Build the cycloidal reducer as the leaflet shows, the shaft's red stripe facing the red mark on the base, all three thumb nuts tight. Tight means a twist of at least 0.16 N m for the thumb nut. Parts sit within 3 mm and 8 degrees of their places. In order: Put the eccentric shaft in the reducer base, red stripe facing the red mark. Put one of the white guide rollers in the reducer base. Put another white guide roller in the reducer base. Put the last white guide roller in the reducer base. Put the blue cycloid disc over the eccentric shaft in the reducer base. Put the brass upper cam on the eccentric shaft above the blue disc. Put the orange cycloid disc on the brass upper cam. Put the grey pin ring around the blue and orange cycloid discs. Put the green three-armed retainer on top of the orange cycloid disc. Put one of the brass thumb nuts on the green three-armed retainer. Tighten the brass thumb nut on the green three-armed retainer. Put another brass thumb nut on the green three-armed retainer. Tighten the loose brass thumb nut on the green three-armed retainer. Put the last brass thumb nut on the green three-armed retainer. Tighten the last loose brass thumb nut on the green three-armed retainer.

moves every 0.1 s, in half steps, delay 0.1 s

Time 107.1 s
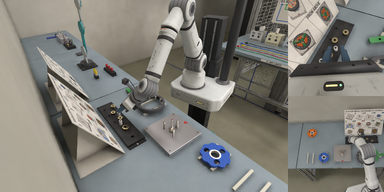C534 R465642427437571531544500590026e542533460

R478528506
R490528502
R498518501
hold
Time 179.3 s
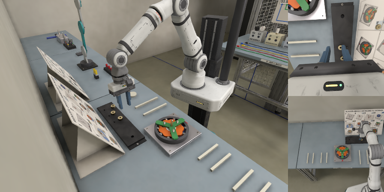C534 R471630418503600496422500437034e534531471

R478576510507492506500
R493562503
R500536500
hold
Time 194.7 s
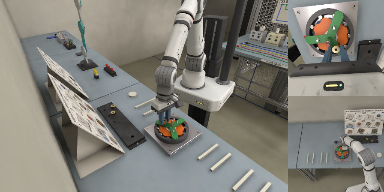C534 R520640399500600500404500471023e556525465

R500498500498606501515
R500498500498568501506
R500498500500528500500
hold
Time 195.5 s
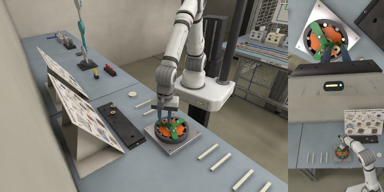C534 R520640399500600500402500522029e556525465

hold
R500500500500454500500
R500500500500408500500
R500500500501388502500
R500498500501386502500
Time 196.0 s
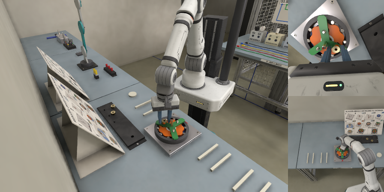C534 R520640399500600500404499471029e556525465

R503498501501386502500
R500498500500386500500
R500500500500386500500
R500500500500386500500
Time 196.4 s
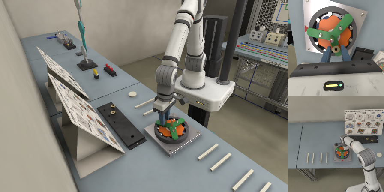C534 R520640399500600499455499410029e556525465

R501500502501386502500
R500500500501386502500
R500500500501386502500
R500500500501386502500
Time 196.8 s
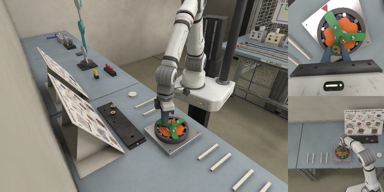C534 R520640399499600499544500410029e556525465

R501498502501386502500
R500498500501386502500
R500500500501386502500
R500500500501386502500
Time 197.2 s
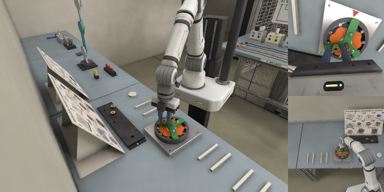C534 R520640399499600499596500471029e556525465

R500500500503386501500
R500498500501386502500
R500500500500386500500
R501500502501386502500
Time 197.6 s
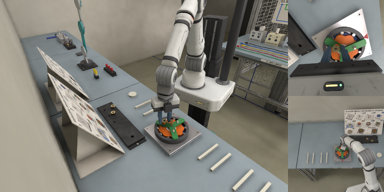C534 R520640399500600499591501541029e556525465

R500500500501386502500
R500498500501386502500
R500498500501386502500
R500500500501386502500
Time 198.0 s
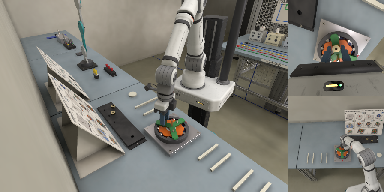C534 R520639399499600499533501594029e556525465

R500500500501386502500
R500500500501386502500
R500500500500386500500
R500500500500392500500
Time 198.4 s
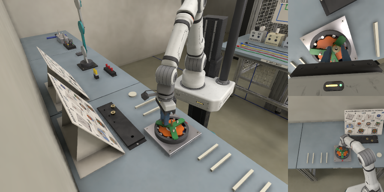C534 R520640399500600499454500589029e556525465

R500500500500430500500
hold
hold
R500498500500500500484
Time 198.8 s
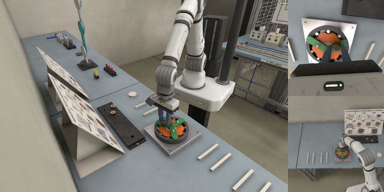C534 R520640399500600499429501570029e556525465

hold
hold
hold
R502500499
hold
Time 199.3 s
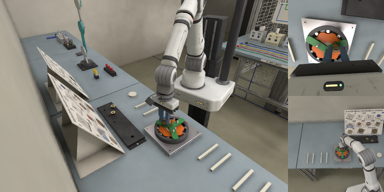C534 R520639399500600499429500570023e556525465

R502500499500508500500
R502500499500546500500
R502500499500588500500
R502500499499610498500
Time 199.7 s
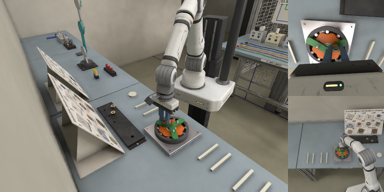C534 R520639399500600499445500583023e556525465

R502500499499614498500
R502500499499616498500
R502500499499616498500
R502500499497616499500
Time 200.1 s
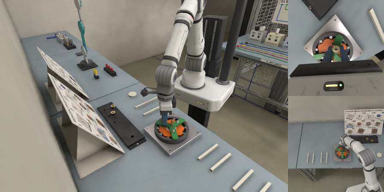C534 R520639399499600500523500597023e556525465

R502500499497614499500
R502500499497614499500
R501500497497616499500
R501500497497616499500
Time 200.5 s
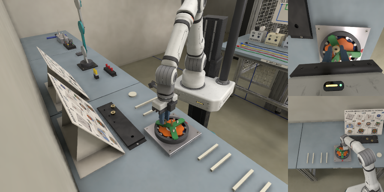C534 R520640399499600500591501541023e556525465

R501500497497614499500
R501500497497614499500
R501500497497614499500
R501500497496616497500
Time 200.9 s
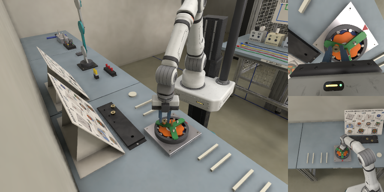C534 R520640399499600500593501462023e556525465

R501500497496616497500
R501500497496616497500
R501500497498614496500
R501500497496614497500
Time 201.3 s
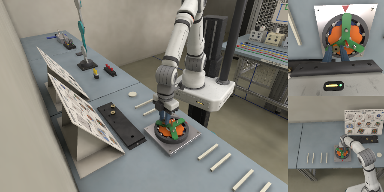C534 R520640399499600500544500410023e556525465

R499500498497614499500
R499500498497614499500
R499500498497614499500
R499500498497614499500
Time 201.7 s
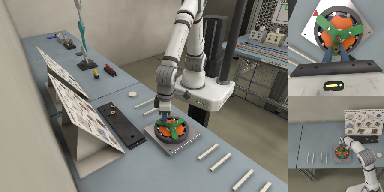C534 R520640399499600500465500406023e556525465

R500500500497614499500
R500500500497614499500
R500500500497614499500
R500500500497614499500
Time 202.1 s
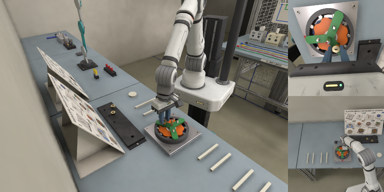C534 R520640399500600500408500461023e556525465

R500500500499608498514
R502500499500570500506
R502500499500528500500
hold
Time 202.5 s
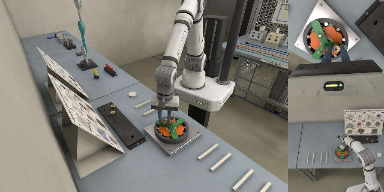C534 R520640399499600500402499521029e556525465

hold
hold
R500498500500454500500
R500498500501408502500
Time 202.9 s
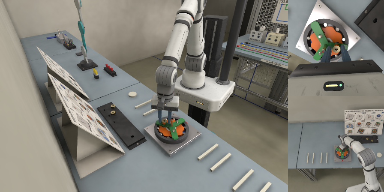C534 R520640399500600499400500501029e556525465

R500500500501386502500
R500500500501386502500
R500500500500386500500
R500498500500386500500
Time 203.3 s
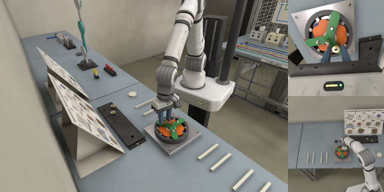C534 R520640399500600499431499428029e556525465

R500500500501386502500
R500500500501386502500
R501500502501386502500
R499498503501386502500
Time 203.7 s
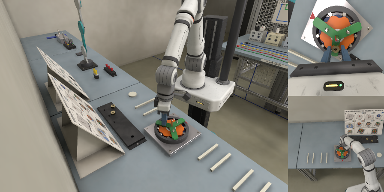C534 R520640399499600499495499400029e556525465

R500498500501386502500
R500500500501386502500
R500500500503386501500
R500500500503386501500
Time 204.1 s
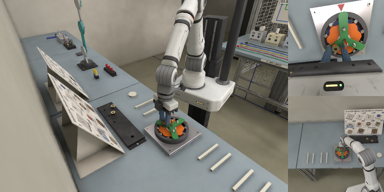C534 R520640399499600499569500428029e556525465

R500500500500386500500
R500500500500386500500
R500498500501386502500
R500498500501386502500
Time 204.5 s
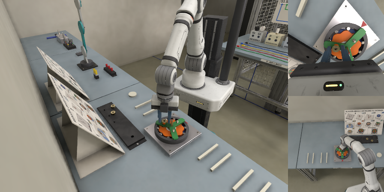C534 R520639399500600499599500512029e556525465

R500500500501386502500
R500500500501386502500
R500500500501386502500
R500500500501386502500
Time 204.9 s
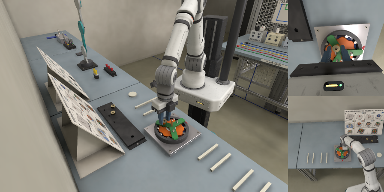C534 R520640399500600500567501574029e556525465

R500500500500386500500
R500500500500386500500
R500498500501386502500
R501498502501386502500
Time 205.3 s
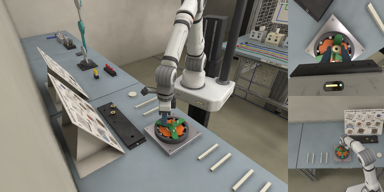C534 R520639399500600500482500598029e556525465

R501500502501386502500
R500500500500392500500
R500500500500430500500
hold
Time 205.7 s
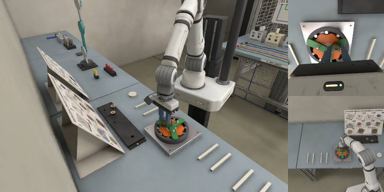C534 R520640399500600500429500570029e556525465

hold
R500498500498500501484
hold
R500500500500500500500
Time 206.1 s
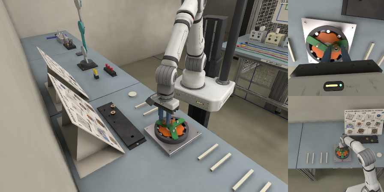C534 R520639399499600499428500570024e556525465

hold
R502500499500508500500
R502500499500546500500
R502500499499586498500
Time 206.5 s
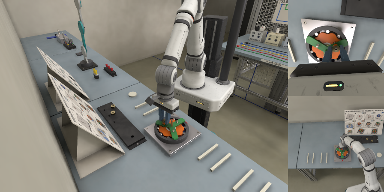C534 R520639399499600499438500578023e556525465

R502500499499610498500
R502500499499616498500
R502500499499616498500
R502500499499614498500
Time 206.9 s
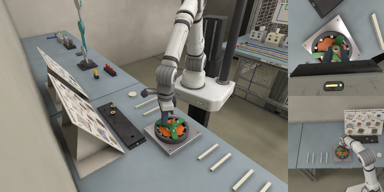C534 R520639399499600500512500599023e556525465

R502500499497614499500
R502500499497616499500
R501500497497616499500
R501500497497616499500
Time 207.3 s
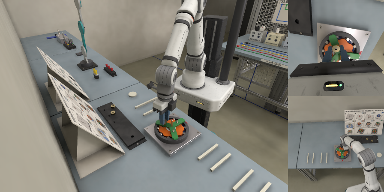C534 R520640399499600500586501551023e556525465

R501500497497616499500
R501500497499614498500
R501500497499614498500
R501500497497616499500
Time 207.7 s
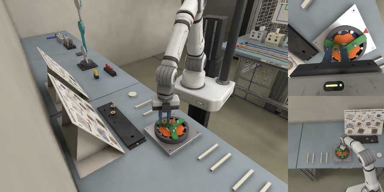C534 R520640399499600500598501482023e556525465

R501500497497616499500
R499500498496614497500
R499500498496614497500
R499498498496616497500
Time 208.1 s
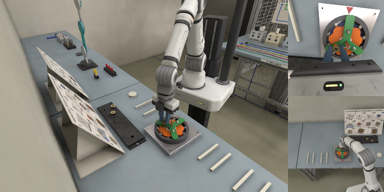C534 R520640399499600500545500411023e556525465

R499498498497616499500
R499498498497614499500
R499498498497614499500
R499498498497614499500
